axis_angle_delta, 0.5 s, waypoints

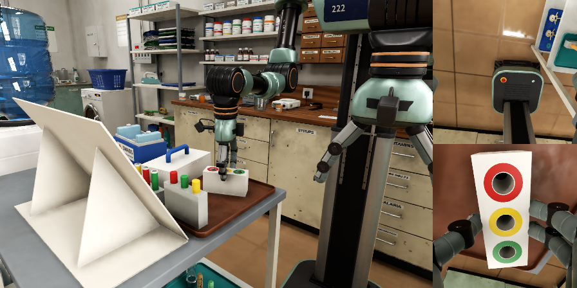R 463 -228 926, -6 -2 -100, -93 -37 7, 38, tips 0 -28 145, 12 28 146, -12 28 146. L 619 131 1038, 0 0 -100, 0 -100 0, 126, tips 0 75 145, 12 -74 147, -12 -74 147. Base. Camera 1034 164 1201, -77 -57 -28, -60 80 0

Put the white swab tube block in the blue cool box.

right position: -0.4 -0.8 9.3; rotation: -0.02 -0.99 0.11 14.6; gripper: 2.3; thumb: 0.0 2.2 -0.8; index: 0.0 -1.8 -0.5; middle: 0.0 -1.7 -0.5
left position: 0.0 0.0 0.0; rotation: 0.84 0.54 -0.03 0.1
base: 0.0 0.0 0.0
